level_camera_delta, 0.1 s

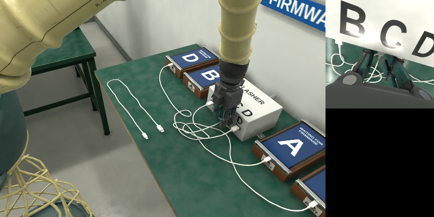R 215 624 636, 3 100 2, 47 1 -88, 30. Base. Camera 1503, 0 67 74, 100 0 0

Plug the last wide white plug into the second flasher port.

R497491497500500500500 B500500500
